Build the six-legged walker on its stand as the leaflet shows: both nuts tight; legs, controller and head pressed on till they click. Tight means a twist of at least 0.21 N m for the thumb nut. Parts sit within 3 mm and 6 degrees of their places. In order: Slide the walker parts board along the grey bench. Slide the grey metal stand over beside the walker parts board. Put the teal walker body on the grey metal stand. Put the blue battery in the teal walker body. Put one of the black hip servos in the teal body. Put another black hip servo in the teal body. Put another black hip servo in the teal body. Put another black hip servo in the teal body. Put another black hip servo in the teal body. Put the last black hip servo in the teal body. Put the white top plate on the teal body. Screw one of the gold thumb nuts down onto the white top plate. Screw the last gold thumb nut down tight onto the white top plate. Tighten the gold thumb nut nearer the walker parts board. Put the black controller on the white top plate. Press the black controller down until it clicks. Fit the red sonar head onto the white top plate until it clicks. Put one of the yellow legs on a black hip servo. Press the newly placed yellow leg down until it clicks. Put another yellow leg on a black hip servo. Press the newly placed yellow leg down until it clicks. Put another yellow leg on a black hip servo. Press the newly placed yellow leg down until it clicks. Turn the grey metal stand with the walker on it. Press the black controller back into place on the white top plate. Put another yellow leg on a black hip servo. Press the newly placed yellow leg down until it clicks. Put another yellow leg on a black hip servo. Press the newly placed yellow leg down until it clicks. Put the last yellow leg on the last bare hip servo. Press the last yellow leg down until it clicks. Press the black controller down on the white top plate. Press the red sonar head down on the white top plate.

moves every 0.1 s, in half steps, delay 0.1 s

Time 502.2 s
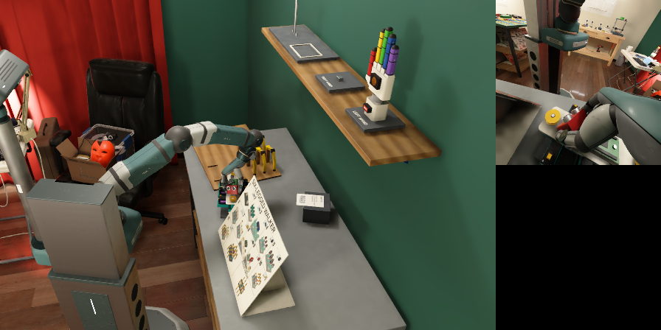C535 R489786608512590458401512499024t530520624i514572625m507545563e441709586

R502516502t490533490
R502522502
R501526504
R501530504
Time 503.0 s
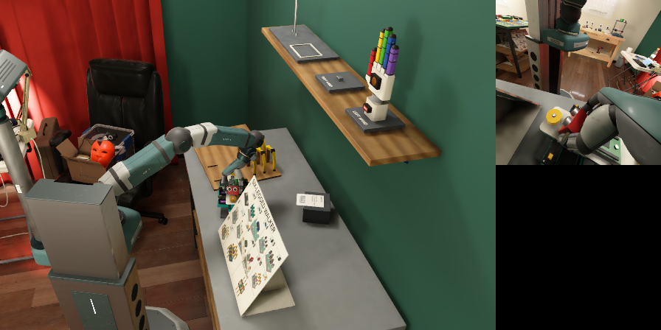C535 R489787607511590458401511499025t524518624i515571623m507545563e442711586

R499522510
R499514510
R497508512
R494506513
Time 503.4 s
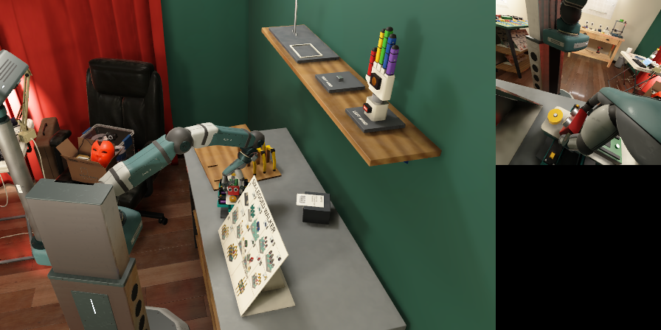C535 R489787607510590458401511499025t521518625i515572624m507545563e442711586

hold
hold
R497506508
hold
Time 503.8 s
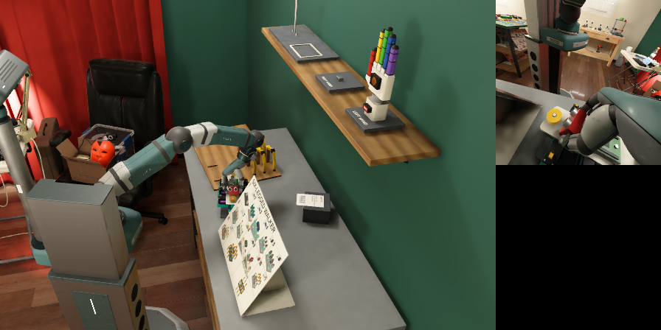C535 R489787607511590458401512499026t521518625i516572624m507545563e442710586

hold
R499498506
R499488506
R500482504
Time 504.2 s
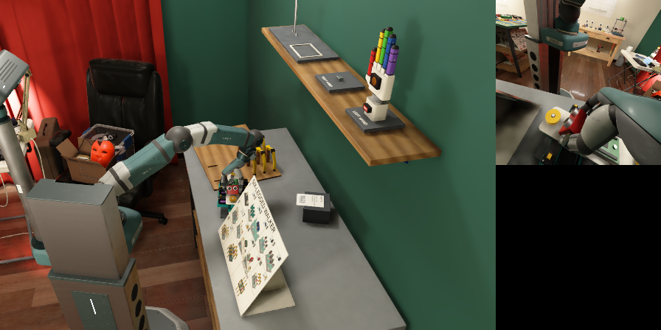C535 R489786608512590458401512499025t522518625i515572625m507545563e441710586

R502482502
R502488498
hold
hold
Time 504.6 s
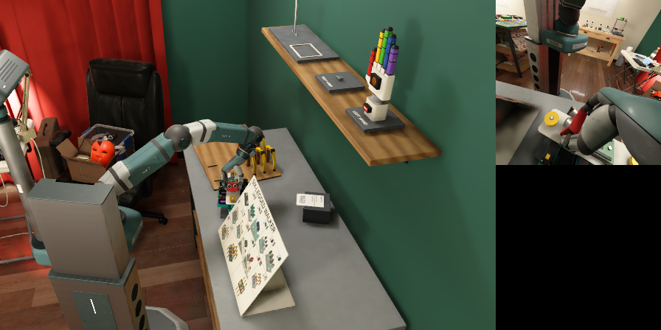C535 R489783608512590458401513499025t520519625i514573625m507545563e441708586

hold
hold
R500502502502498500500
R498504504504494500500
R498504504506492501500
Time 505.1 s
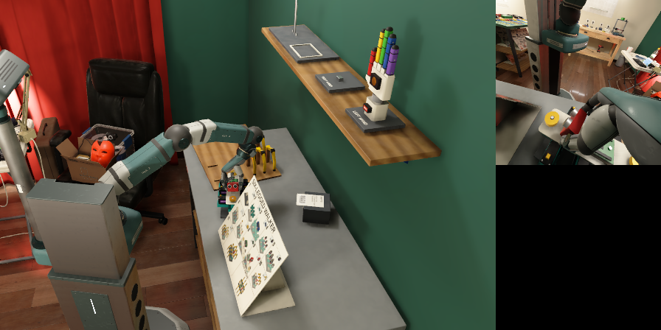C535 R489783609512590459401513498025t520519625i514573625m507545563e441708586

R500502504506492499500
R500504504506492499500
R498504504506492501500
R498508504504494500500
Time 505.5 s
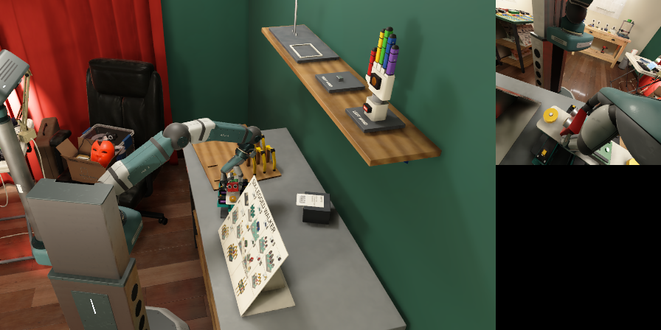C535 R488784610515592464401513493025t520519625i514573625m507545563e440706586

R500510502504496500500t501535489
R504508500
hold
R504502502
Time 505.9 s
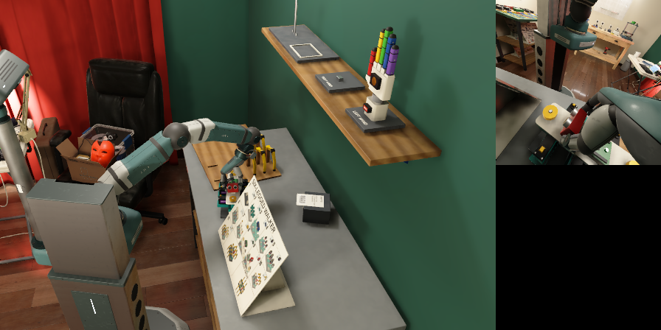C535 R489785610515593466401513490025t520519625i514573625m507545563e439706586

R501504504
R499504506
R496502503500500500500
R494502499
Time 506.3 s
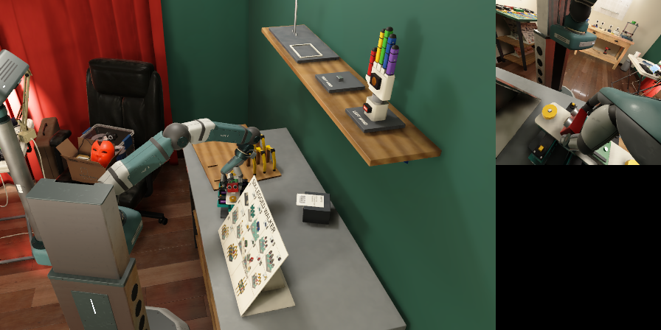C535 R488786611515593466401513490024t520520625i514573625m507545563e440706586

R494502497t501533489
R497502496
R499502494
R501502492
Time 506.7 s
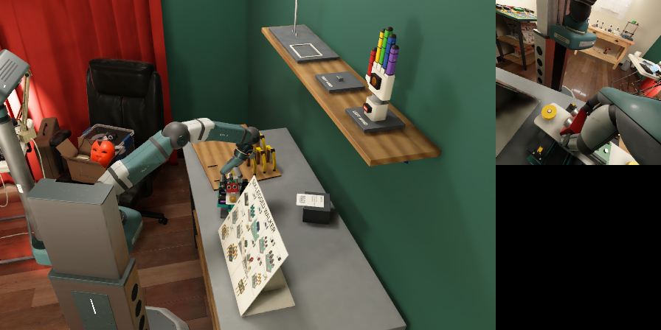C535 R488786610516593466401513490025t521519624i514572625m507545563e439705586

R503502492
R504502497
R506502501500500500500
R504502502
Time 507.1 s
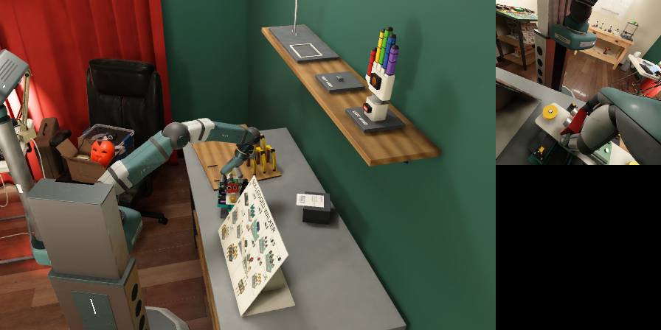C535 R488786610515593466401513490025t520519624i514573625m507545563e439706586

R502502502
R500502504
R498502504
R498502502
